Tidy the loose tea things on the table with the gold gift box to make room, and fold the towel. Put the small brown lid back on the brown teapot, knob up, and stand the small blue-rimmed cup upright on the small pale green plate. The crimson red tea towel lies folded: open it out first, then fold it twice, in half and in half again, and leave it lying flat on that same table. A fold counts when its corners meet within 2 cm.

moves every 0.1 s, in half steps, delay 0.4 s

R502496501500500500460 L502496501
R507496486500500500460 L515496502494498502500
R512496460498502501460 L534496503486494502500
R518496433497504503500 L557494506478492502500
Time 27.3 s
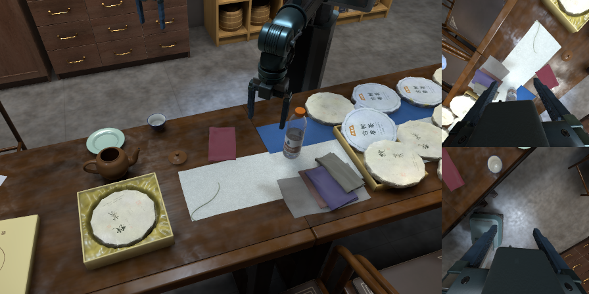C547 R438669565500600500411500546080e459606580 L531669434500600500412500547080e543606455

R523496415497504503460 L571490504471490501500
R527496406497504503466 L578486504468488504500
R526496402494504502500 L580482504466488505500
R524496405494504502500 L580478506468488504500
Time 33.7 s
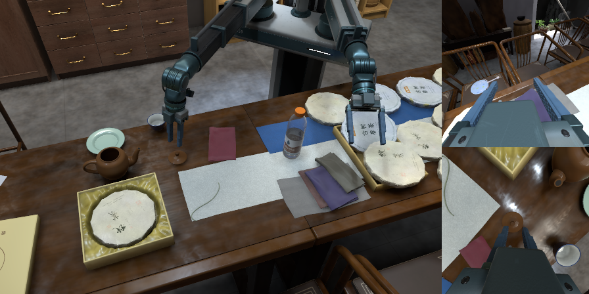C547 R462728470491599488419500559031e477665500 L607694436494545411400500506080e613665517

hold
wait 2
R501502502 L501502502
R501514502e501518502 L501516502e500518500
R501532502e500534500 L501532502e500534500
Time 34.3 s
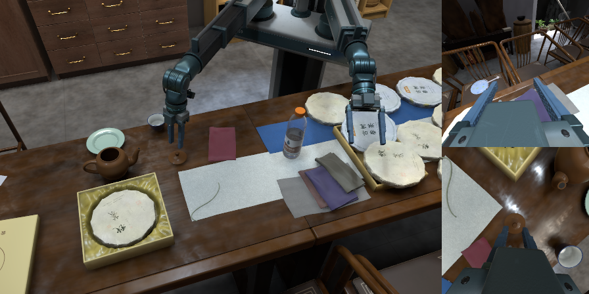C547 R463728468491599488419500559031e478665499 L607694436494545411400500506080e613665517

R501546502e500544500 L501544502e499544498
R501550502e500546500 L499548502e499546498
R501544502e500546500 L499544502e500546500
R501534502e501536502 L501532502e500536500
hold
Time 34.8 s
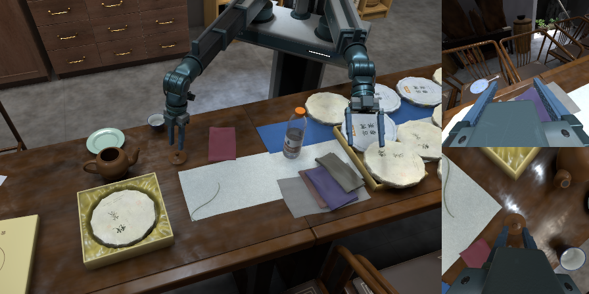C547 R463731468491599488419500559031e478669499 L607698436494545411400500506080e613669517

hold
hold
R500496500498500501496
hold
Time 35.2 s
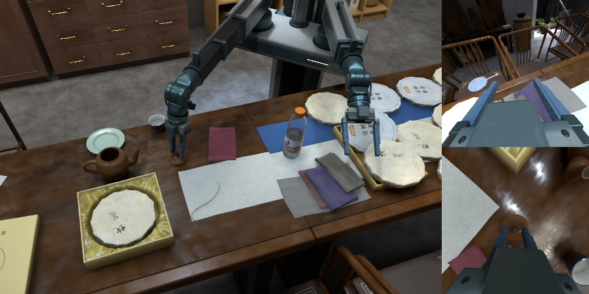C547 R463741468492599488419500559031e478679499 L607707436494545411400500506080e613679517

R501498502500500500500 L501498502
hold
hold
R501496502500500500496
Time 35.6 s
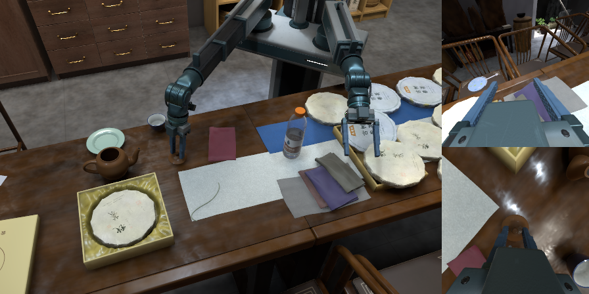C547 R463741468491599488419500559031e478679499 L607707436494545411400500506080e613679517

hold
R498498501500500500496
hold
R498498501500500500496
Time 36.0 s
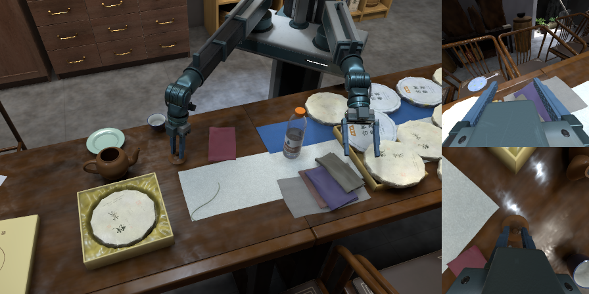C547 R463741468491599488419500559027e478679499 L607708436494545411400500506080e613679517

hold
R498500501500500500496
hold
R498500501500500500496
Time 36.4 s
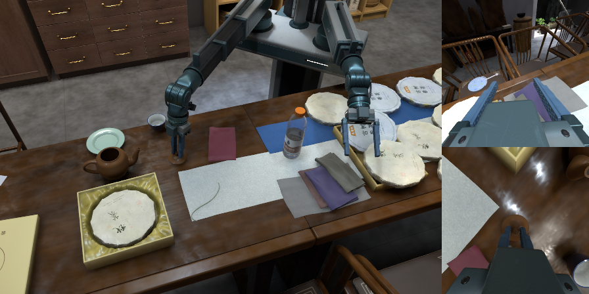C547 R463741468491599488419500559020e478679499 L607708436494545411400500506080e613679517

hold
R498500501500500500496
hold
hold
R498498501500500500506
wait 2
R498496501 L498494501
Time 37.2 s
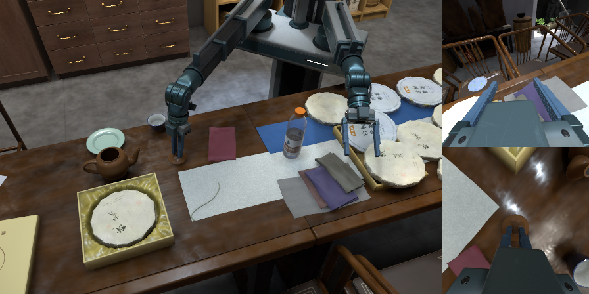C547 R463741468491599488419500559015e478679499 L607707436494545411400500506080e613679517

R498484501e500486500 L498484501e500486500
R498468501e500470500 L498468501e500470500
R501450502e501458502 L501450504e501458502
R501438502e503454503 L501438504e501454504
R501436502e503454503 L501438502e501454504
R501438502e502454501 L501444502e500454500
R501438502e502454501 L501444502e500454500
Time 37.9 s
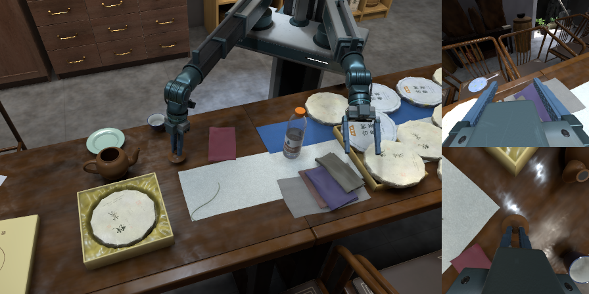C547 R463737468491599488419500559015e478676499 L607704436494545411400500506080e613676517

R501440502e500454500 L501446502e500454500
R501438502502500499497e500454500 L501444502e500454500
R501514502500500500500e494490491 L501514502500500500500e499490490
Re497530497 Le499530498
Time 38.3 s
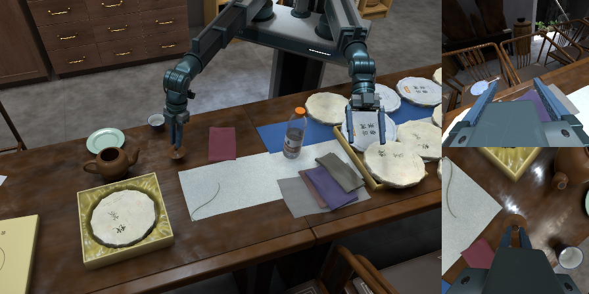C547 R463727468491599487419500559012e478666499 L607693436494544410400500506080e613666517

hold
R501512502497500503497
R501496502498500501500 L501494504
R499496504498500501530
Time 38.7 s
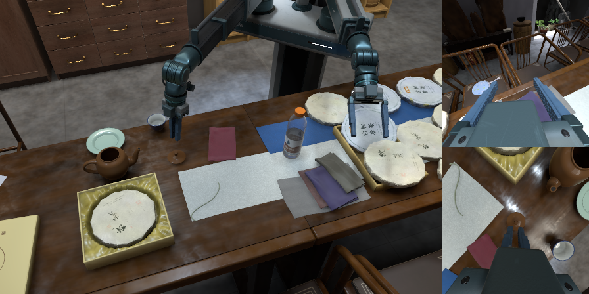C547 R463722468492599488419500559011e478658499 L607689437495547412400500506080e613658517

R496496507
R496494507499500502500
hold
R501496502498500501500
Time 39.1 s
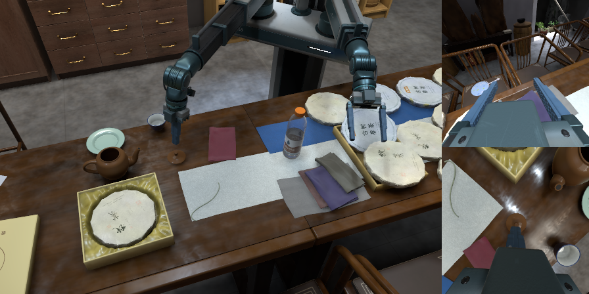C547 R463725468491599487419500559000e478663499 L607691436494544410400500506080e613663517

hold
hold
hold
hold
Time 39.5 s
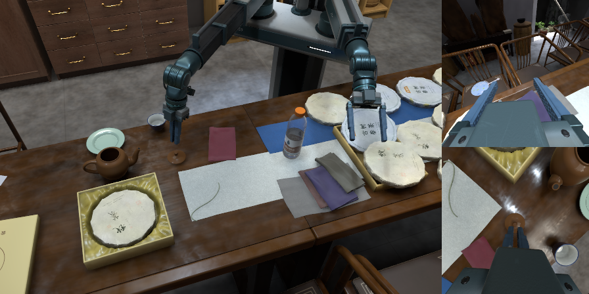C547 R462725469490598486419500559015e478663501 L607691436494544410400500506080e613663517

R501502502 L501502502
R501514502e500518500 L501514502e500518500
R501532502e499534498 L501532502e500534500
R501546502e497544497 L501546502e499544498
R501552502e497546497 L501552502e499546498
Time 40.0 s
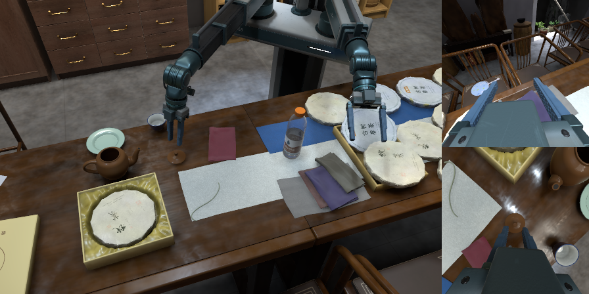C547 R462725469490598485419500559030e478663501 L607691436494544410400500506080e613663517

R501552502e497546497 L501550502e499546498
R501544502e500544500 L501540502e500544500
R501530502e501534502 L501526502e501534502
hold
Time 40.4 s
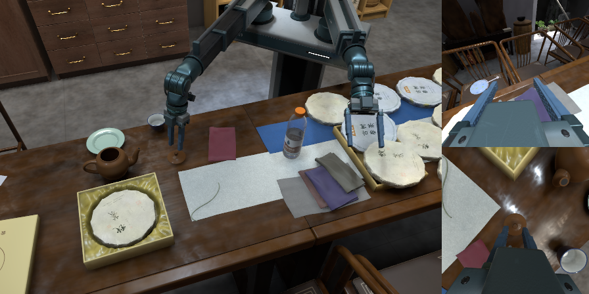C547 R462733469490598486419500559030e478669501 L607699436494544411400500506080e613669517

hold
hold
hold
R500496500500500500496
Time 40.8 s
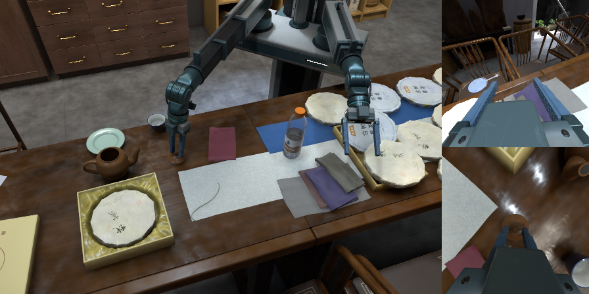C547 R462741469490598485419500559030e478679501 L607707436494544410400500506080e613679517

hold
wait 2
R499496502500500500496
hold
R501496502500500500496
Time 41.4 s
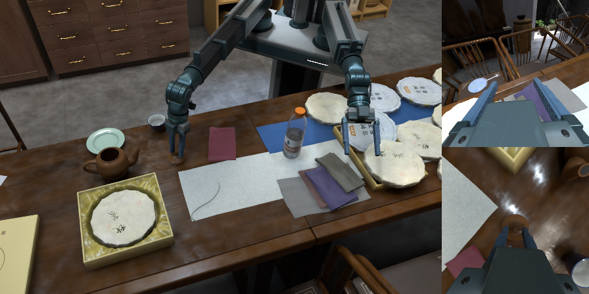C547 R462741469490598485419500559030e478679501 L607706436494544410400500506080e613679517

hold
R501496502500500500496
hold
R501496502500500500496
